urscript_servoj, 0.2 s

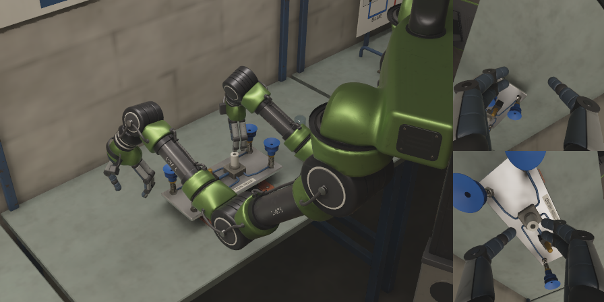R joints 5 16 106 -23 -94 -144, 567 -303 161, -5 6 -100, -65 75 8, 40, tips 0 -29 145, 12 29 147, -12 29 147. L joints -18 37 80 -16 -84 -155, 689 55 207, -7 -1 -100, 98 17 -7, 64, tips 0 41 145, 12 -40 146, -12 -40 146. Torso joints 651. Base. Camera -142 1070 1284, 38 -70 -60, -89 -46 -2
servoj([0.0956, 0.2801, 1.8457, -0.4093, -1.6420, -2.5106]) # right
rq_move(173) # right
set_thumb([0.000, -0.029, 0.145]) # right
set_index([0.012, 0.029, 0.147]) # right
set_middle([-0.012, 0.029, 0.147]) # right
servoj([-0.3067, 0.6446, 1.3933, -0.2770, -1.4646, -2.7099]) # left
rq_move(126) # left
set_thumb([0.000, 0.041, 0.145]) # left
set_index([0.012, -0.040, 0.146]) # left
set_middle([-0.012, -0.040, 0.146]) # left
set_torso([0.651])
set_base([0.000, 0.000, 0.0000])

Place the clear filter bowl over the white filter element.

servoj([0.2097, 0.3006, 1.8739, -0.3927, -1.6683, -2.5750]) # right
rq_move(147) # right
set_thumb([0.000, -0.038, 0.146]) # right
set_index([0.012, 0.037, 0.147]) # right
set_middle([-0.012, 0.037, 0.147]) # right
rq_move(125) # left
set_base([0.000, 0.000, 0.0003])
